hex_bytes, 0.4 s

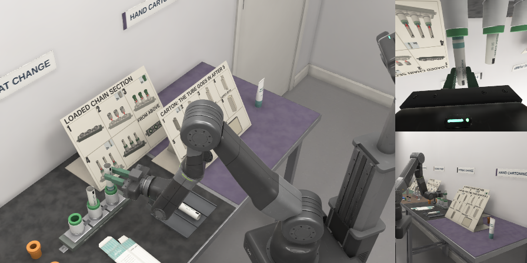R -264 1132 1040, -93 0 38, -38 1 -93, 23. Base. Camera 1307, 1 67 74, 100 -2 0

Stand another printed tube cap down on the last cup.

81A7FC7FE800800800D2F800800800
